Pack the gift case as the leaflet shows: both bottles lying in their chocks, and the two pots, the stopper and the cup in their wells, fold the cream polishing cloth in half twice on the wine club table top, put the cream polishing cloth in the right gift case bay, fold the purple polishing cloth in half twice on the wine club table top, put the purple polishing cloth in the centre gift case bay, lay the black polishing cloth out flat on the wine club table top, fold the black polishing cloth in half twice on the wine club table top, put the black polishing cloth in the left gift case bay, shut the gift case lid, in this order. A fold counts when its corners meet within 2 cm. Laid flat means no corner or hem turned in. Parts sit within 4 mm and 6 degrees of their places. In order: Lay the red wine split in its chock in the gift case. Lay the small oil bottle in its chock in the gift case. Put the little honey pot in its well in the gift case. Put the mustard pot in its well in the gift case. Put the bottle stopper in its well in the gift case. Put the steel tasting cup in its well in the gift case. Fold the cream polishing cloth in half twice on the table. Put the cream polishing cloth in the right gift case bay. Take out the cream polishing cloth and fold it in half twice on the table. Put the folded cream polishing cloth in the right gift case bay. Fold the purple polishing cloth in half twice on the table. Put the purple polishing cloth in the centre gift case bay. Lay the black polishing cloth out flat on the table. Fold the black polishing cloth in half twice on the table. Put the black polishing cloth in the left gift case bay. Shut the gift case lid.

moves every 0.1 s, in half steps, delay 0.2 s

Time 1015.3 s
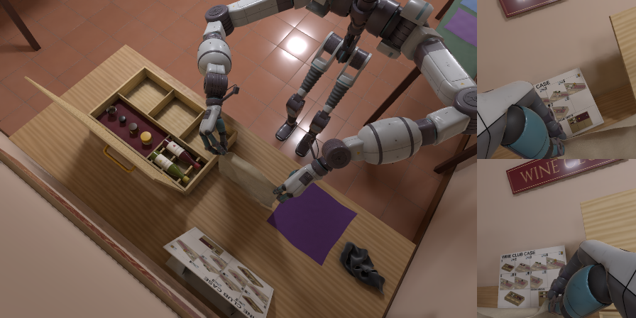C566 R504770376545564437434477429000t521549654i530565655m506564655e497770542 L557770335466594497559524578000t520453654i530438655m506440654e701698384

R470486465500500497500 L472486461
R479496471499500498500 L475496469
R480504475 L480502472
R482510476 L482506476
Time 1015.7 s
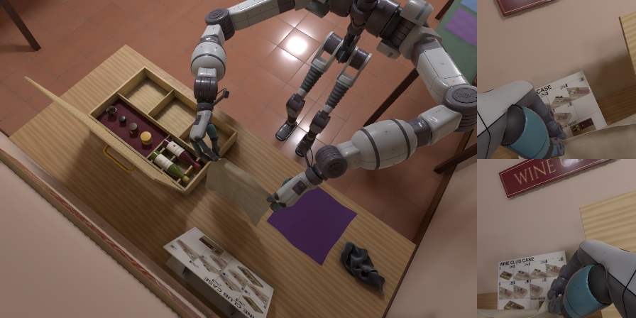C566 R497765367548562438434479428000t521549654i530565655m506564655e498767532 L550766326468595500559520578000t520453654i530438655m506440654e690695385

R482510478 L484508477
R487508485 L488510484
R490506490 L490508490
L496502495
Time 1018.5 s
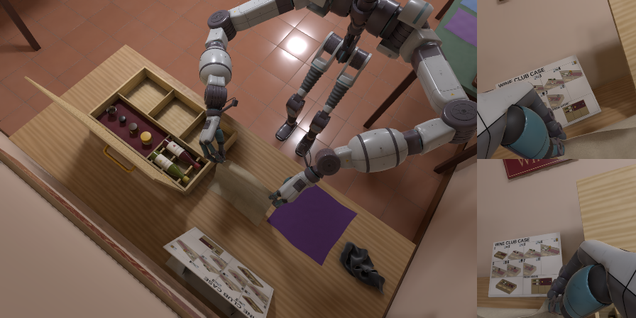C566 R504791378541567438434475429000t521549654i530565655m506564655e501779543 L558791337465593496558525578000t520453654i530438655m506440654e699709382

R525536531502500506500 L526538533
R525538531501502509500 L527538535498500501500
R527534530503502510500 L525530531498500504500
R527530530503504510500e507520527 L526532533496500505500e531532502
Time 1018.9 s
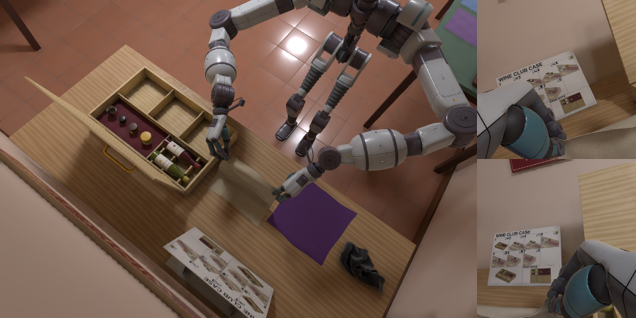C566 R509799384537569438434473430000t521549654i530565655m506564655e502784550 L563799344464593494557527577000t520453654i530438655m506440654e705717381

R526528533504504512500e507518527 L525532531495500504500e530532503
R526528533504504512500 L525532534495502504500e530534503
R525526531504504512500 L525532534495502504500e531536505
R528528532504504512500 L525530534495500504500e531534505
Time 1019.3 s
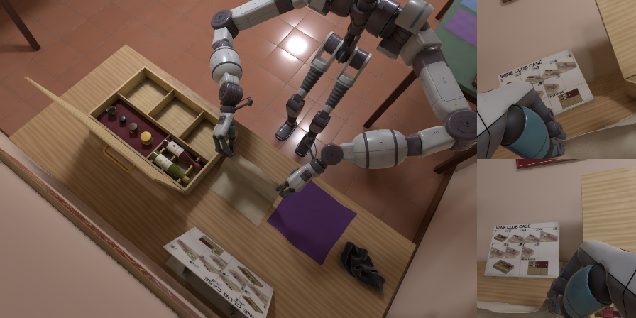C566 R514805391530573439434469431000t521549654i530565655m506564655e504789556 L568805351461592491557531576000t520453654i530438655m506440654e712724382

R528526532504504512500 L525530531495500504500e529534506
R526528533504504512500 L525532534495500504500e527534507
R525526531503504515500 L525526534495500506500e527532507
R525530531505504514500 L526528533495500504500
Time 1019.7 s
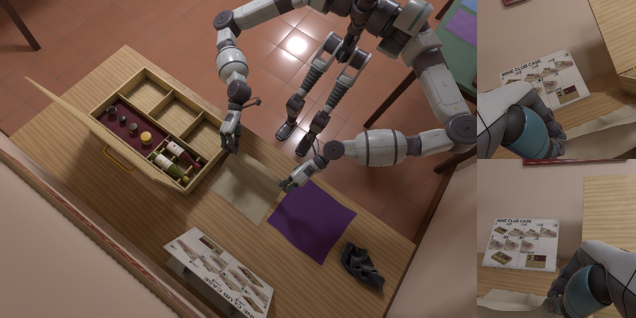C566 R519811397521577440435465433000t521549654i530565655m506564655e507794561 L573811358459590488556535575000t520453654i530438655m506440654e718731383

R527532530504504512500 L525532531495500504500
R524522527501504512500 L523526528495500504500
R525528529503504510500 L521530529495500504500
R524528527501504512500 L519526526494500505500
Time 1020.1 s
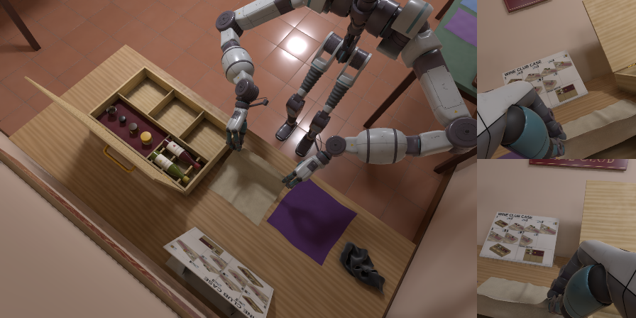C566 R524816404512580441437460434000t521549654i530565655m506564655e510799566 L578817364456588484555540573000t520453654i530438655m506440654e723737384

R520526525500504510500 L518526524494500505500
R522526524500504510500e516518518 L519528526495500504500e516524508
R520524525500504510500 L519526526495500506500e513522508
R522524524500504510500 L518526524495500506500e514524509
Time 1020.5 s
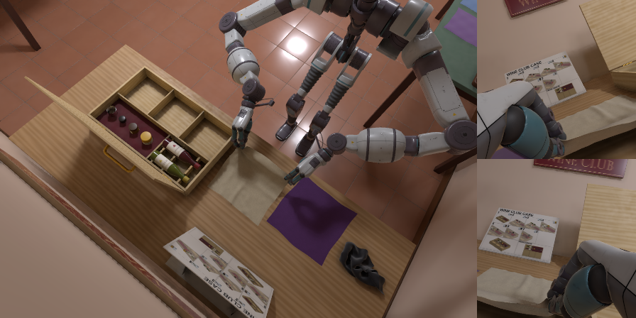C566 R528822409505580441438456435000t521549654i530565655m506564655e515804570 L582822369454587481554545572000t520453654i530438655m506440654e728744386

R520526525500504510500 L518528524494500505500
R519524523500502510500 L519524523495500504500
R516526523499502508500 L519524523495500504500
R514522519496502505500 L517520520494500505500
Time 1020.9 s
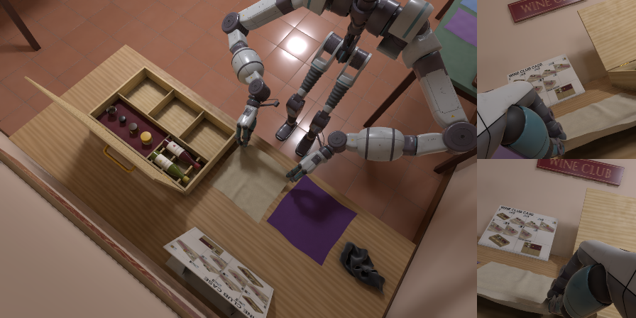C566 R532827414497580440439451437000t521549654i530565655m506564655e518807574 L585827375451584477552549570000t520453654i530438655m506440654e730749388

R516522518495502506500 L515522521494500505500
R516520518495500506500 L514520519494500505500
R514520519496500505500 L514520519494500505500e506516505
R511520519495500504500 L516520518494500505500
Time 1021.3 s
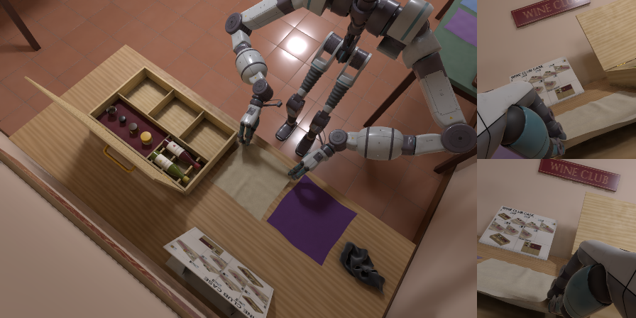C566 R536831418493578438441447439000t521549654i530565655m506564655e523811579 L589831379448582474550554568000t520453654i530438655m506440654e733754390

R513520518494502505500 L516522518495500504500
R511518515496502505500e517512517 L512518513497500502500
R507510510498500504500e507506510 L507510510497500502500
Re501502504
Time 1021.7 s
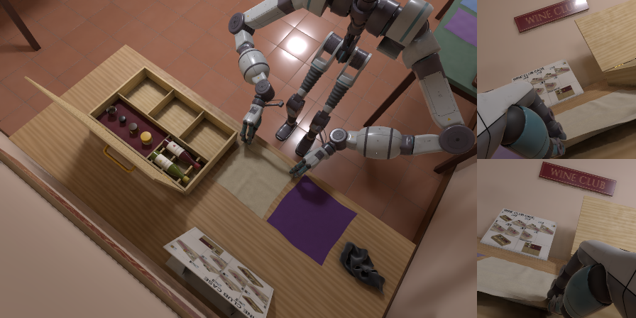C566 R538835422490576436443443441000t521549654i530565655m506564655e527815584 L591835382446579471549558565000t520453654i530438655m506440654e735758391

hold
hold
hold
hold
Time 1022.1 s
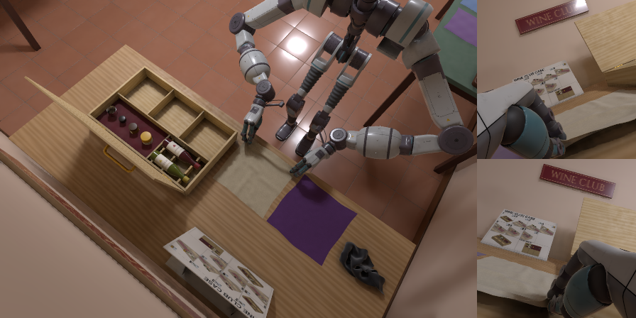C566 R539836422490575435443442442000t521549654i530565655m506564655e528816585 L592836383445578470548559565000t520453654i530438655m506440654e735760392

hold
R502500503 L502500503
R505498506t501512496i499493497m500496498 L505498506t502487496i499507497m500502499
R507496510t501504498i500499499m500501499 L507498510t502494498i499498500m500496500
R507494510t500502499i500500499 L507496510t502495499i500496500
R507496510t500498499i500503499m500505499 L509496509t502498499i500491501m500492500
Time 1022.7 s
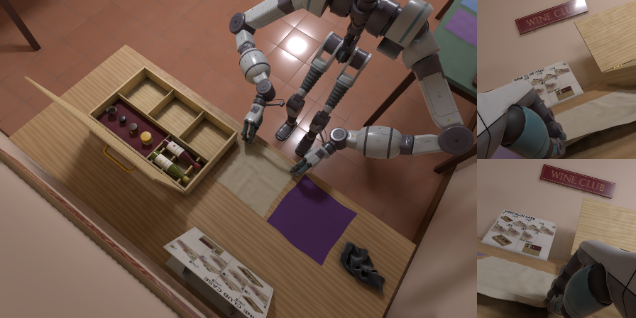C566 R539836423490575435443442442000t521549654i530565655m505564655e528816585 L592836384445578470548559565000t520453654i530439654m506440654e735760392

R507498510t500494499i500507499m500509500 L509494509t503502499i500488500m499490501
R509498513t501489499i500512499m500511500e500496510 L510496510t503507498i500486497m500489500
R513496515t501487500i500513500m500511501e501496512 L511496515t501511499i500484498m500489500
R516496518t500488500i500511500m500510500e502496513 L513496518t500512500i500489500m500490500
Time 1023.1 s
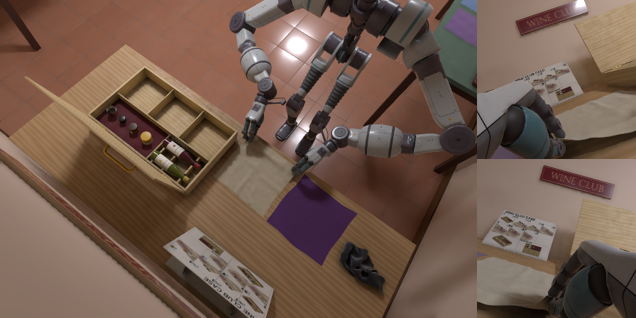C566 R541835425490575435443442441004t521546653i530570654m505571654e529816587 L594835386445578470548559565003t521453653i530430655m506430654e737759392

R517494520t500493501i500506501e503498515 L515494521t499509501i500493502m500491501
R516488523e500496517 L516488523i500498501m500495500
R516478523e498494514 L518478524
R514466519e493488510 L517466520t500501500e520480503
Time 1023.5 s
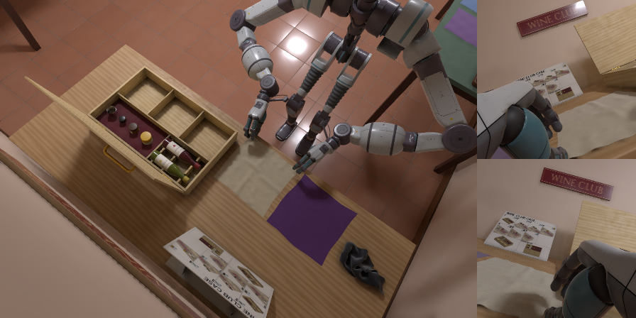C566 R544834429489575435444442442029t521533653i530583654m505582654e529815590 L597834390445578470548559565028t521466653i530417655m506418655e739759393

R509460513e488486504 L513458515e518476502
R505472506e490490500 L506470508
R503492500500500500500e496498498
R502500499e499500498
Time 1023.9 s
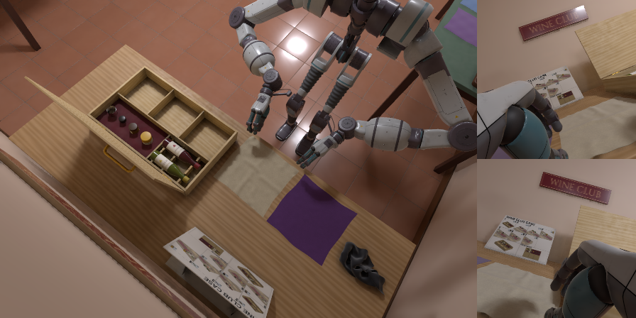C566 R546827433489575435443442442030t521533654i530583655m505583654e528813592 L600827393445578470548559565030t521467653i530417654m506417654e743756394

hold
R499498498 L498498497
R492494489506502498500 L489496488504500495500
R484492477515504497500t500499500i500501500m500501501 L479494478507500490500t500502500i500498500m500498500
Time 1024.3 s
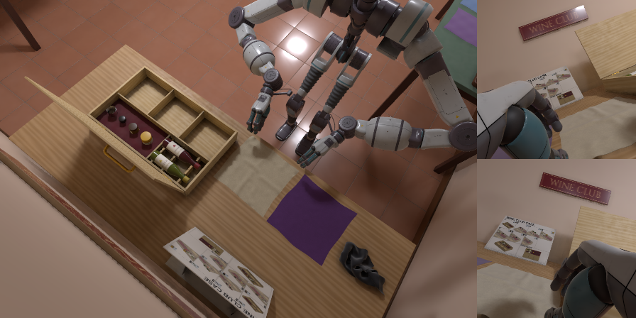C566 R547827433489575435443442442030t521533654i530583655m505583654e527812592 L600827394445578470548559565030t521467653i530417654m506417654e744755394

R476488463524506495500t500496500i500504500m500504501 L469490463512498482500t500504500i500496500m500496500
R473486455531506495500t500499500i500501500m500501500 L463488455515496477500t500502500i500498500m500498500e453458472
R471484452534506495500t500497500i500503500m500503500 L458484452517496476500t500504500i500496500m500496500e443450469
R469484453533506494500t500500499i500500499m500500499 L456484453515496477500t500502500i500499500m500498500e439450470
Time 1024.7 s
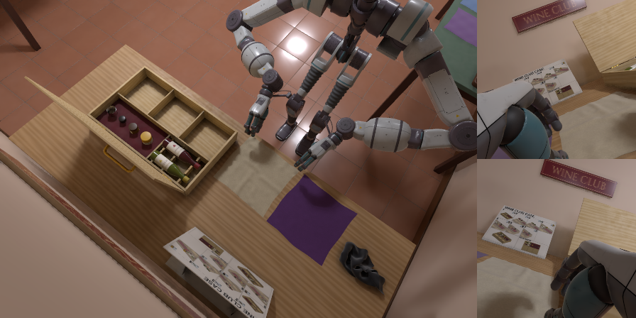C566 R543825428489582444440450437034t521531654i530585655m505585655e524812584 L596826388453584474553550569035t521470653i530414654m506415654e740753392

R468484456531506495500t500496500i500504500m500504500 L457488454514496475500t500505500i500496500m500495500
R471486457531504495500t500493500i500507500m500507500e477476406 L458490456514496475500t500506500i500495500m500494500
R471494457528504495500e482474414 L461494456514498478500i500495500
R471500459525502494500 L464500460512500479500
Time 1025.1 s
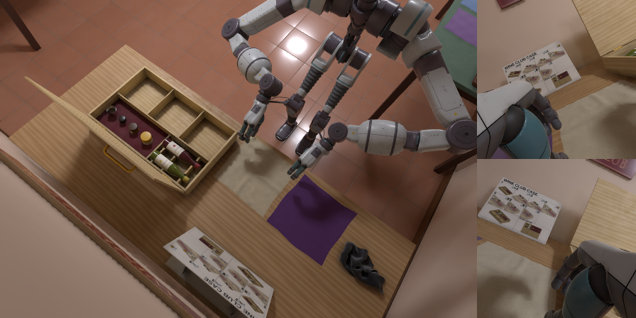C566 R537823419491593465436467431038t521529653i530587654m505587654e518809565 L588824379469593483558533575042t521473653i530411654m506411654e728743386

R472508464523500494500 L466506463510500480500
R471510467519498496500 L468512466509502481500
R474514467516498496500 L469516468508502484500e441476490
R474518467516498496500 L468518466508502484500
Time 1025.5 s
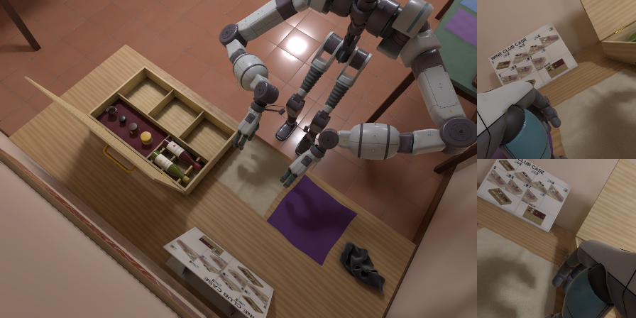C566 R531824412495598482434483427049t521523653i530593655m505593655e515804550 L581824371483598491561518577050t521477653i530407654m506407654e716735382

R475520469518498494500 L468518469508502484500
R476522470516498496500 L471518474507502483500
R480522475512498496500 L476516480505502486500
R486524483508500497500 L482518486504500492500
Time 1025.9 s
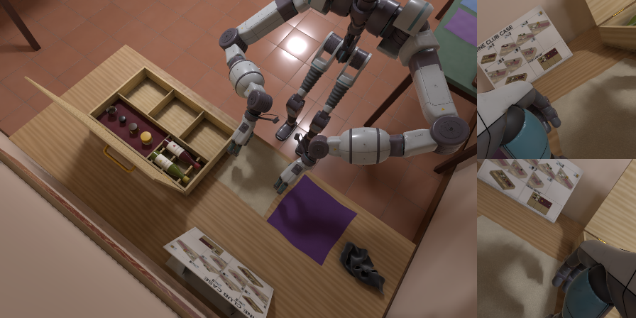C566 R526828406499600495435495424049t521523653i530593655m505593655e515802540 L575829365494600498564505577050t521477653i530407654m506407654e704731381

R491522491504500499500 L491522491
R496520495 L498520497e487506499
R499516498 L500518497
R500514500 L499512498
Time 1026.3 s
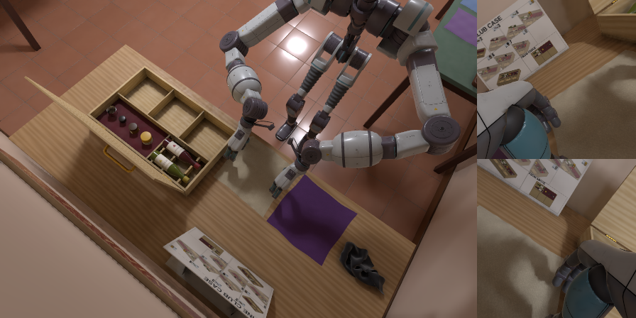C566 R523833403500600500435500424049t521523653i530593655m505593655e516801534 L572833363500600501564500577050t521477653i530407654m506407654e696731380

L498508501
hold
hold
hold
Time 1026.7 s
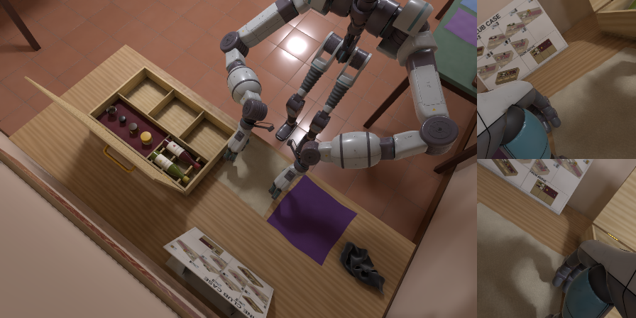C566 R523835403500600500435500424049t521523653i530593655m505593655e517802535 L572835362499600500564500577050t521477653i530407654m506407654e695732380

R498506501 L501504502
R498516501 L499514506
R498524501 L499522508
R500526500 L497524507
R500520500 L500520503
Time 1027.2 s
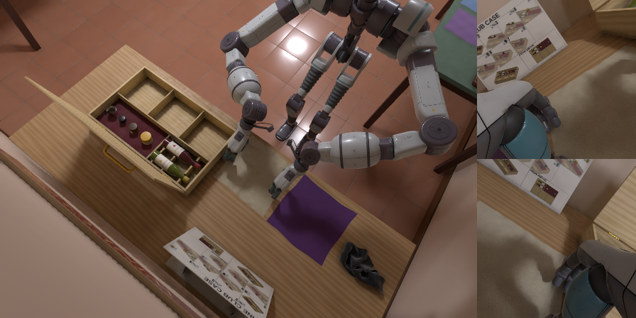C566 R523837403500600500435500424049t521523653i530593655m505593655e517803535 L572837363499600500564500577050t521477653i530407654m506407654e695733380

R500514500 L500514503
R500506500 L500508500
R500508500 L500506500
Rm501501500 Lt501500500
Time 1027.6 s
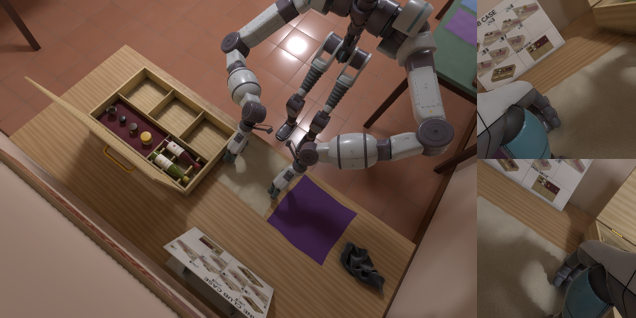C566 R523840403500600500435500424050t521523653i530593655m505593654e518804536 L571840364499600500564500577050t521477653i530407654m506407654e694736380

R498506501t501499500
L499508498t501501500
hold
L500506500
hold
Rm499501500
Lt502500501i500499501
Rt501498500
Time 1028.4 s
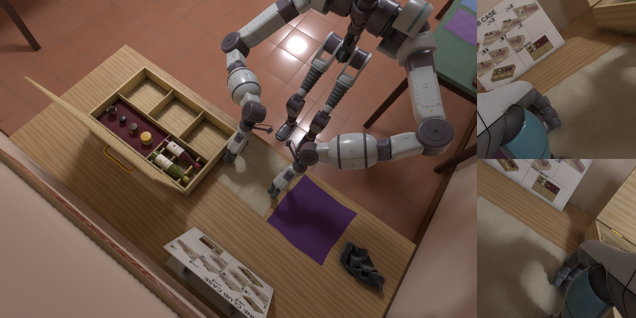C566 R523840403500600500435500424050t521523653i530593655m506594654e518804536 L571840364499600500564500577050t521477653i530407654m506407654e694736380

hold
Lt502501500
Ri499501500 Li500499500
Rm500500501
Rt500502500i500497500m500497500 Lt500496500i500505500m500503500
Rt500504500i500495500m500495500 Lt500495500i500506500m500504500
R500508500m500495500 L500506500m500504500
Rt500504500i500495500m500495500 Lt500495500i500507500m500504501
R499506498502500499500t500504500i500495500m500495500 Lt500495500i500507500m500504501
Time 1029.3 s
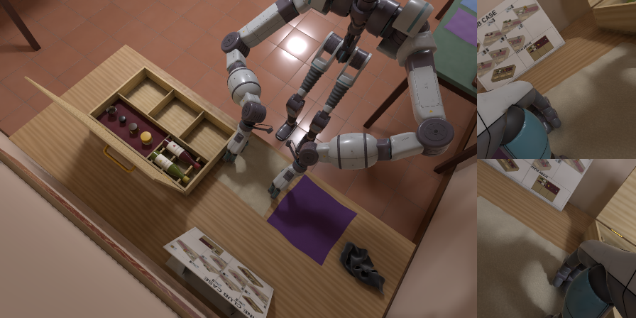C566 R523840403500600500436500424048t522523653i530591655m505591655e518804536 L571840364499600500564501577046t522476653i530409655m506409654e694736380

Rt500504500i500495500m500495500 Lt500495500i500507500m500505500
Rt500504500i500495500m500495500 Lt500495500i500508500m500506500
Rt500504500i500495500m500495500 Lt500495499i500508499m500506499
Rt500504500i500494500m500495500 Lt500495500i500509499m500505500
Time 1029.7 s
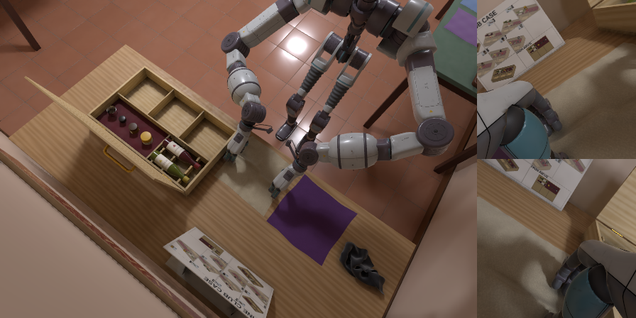C566 R523840403500600500435500424039t522527653i529587655m506585654e518804536 L571840364499600500564501577036t521471654i530415655m506414655e694736380

Rt500504500i500494500m500495500 Lt500495500i500509499m500505500
Rt500504500i500494500m500495500 L502506499m500505500
R500508500t500504500i501494500m500495500 Lt500496500i500506500m500505500
Rt500505500i501494500m500495500 Lt500495500i500505500m500505500
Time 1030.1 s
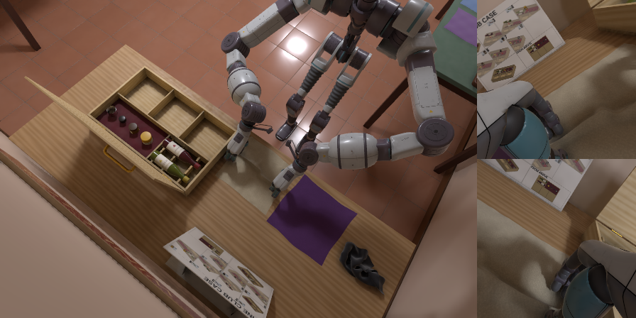C566 R523840403500600500435500424029t522531653i529582655m506579655e518804536 L571840364499600500564501577023t522466653i530425655m506420655e694736380

Rt500505500i500493500m500495500 Lt499494500i500506500m500505500
Rt500505500i500493500m500495500 Lt500493500i500506500m500505500
Rt500505500i500493500m500495500 Lt500492499i500506500m500505500
Rt500505500i500493499m500494500 Lt500491499i500506499m500505500
